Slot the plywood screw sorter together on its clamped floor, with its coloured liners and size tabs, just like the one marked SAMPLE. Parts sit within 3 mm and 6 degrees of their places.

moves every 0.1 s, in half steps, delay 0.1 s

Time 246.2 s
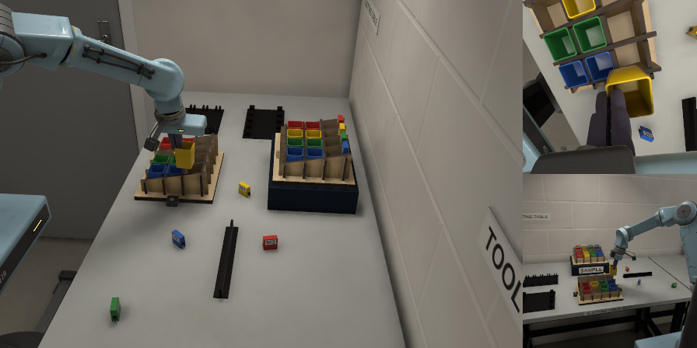C534 R443647506503597525599500487002e383564449

R441494596500492500500
R449506583500494500500
R463526560500496500500
R476540540500496500500
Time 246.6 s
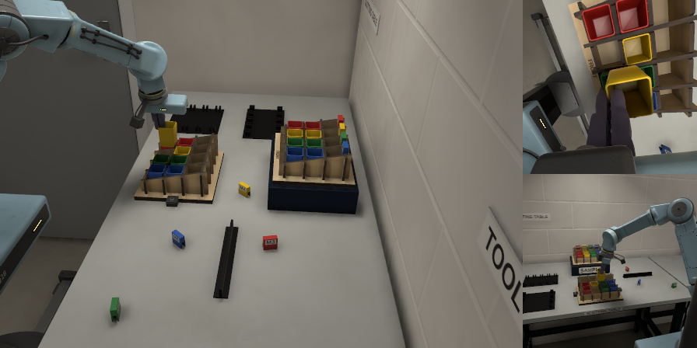C534 R431648526502597525600500493002e382563459

R487544520
R492536508
R499518502
hold
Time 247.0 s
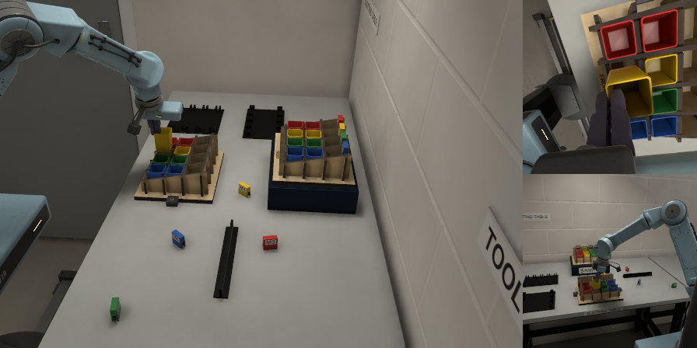C534 R428656530502597525600500494002e385565461

hold
hold
R500506500499500497500
R499516502498498495500
R499524502
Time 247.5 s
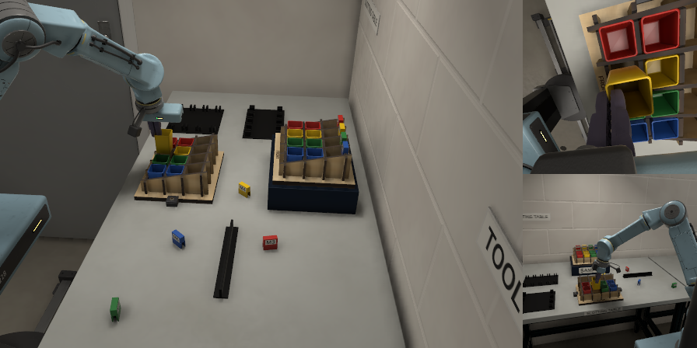C534 R429657530503597525600498494002e385566462

R500532500
R500534500
R500534500
R500530500
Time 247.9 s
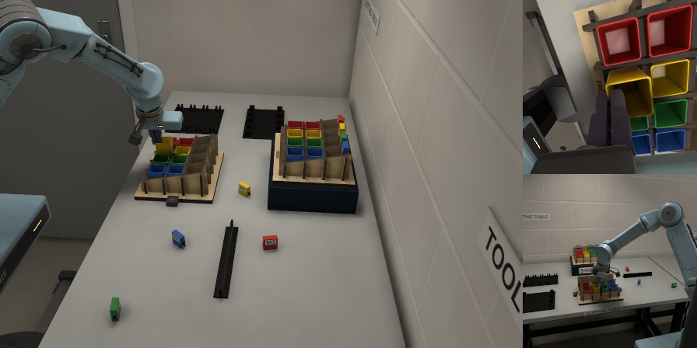C534 R428664530504597524600497495002e388568464

R500526500
R500520500
R500514500
R500508500
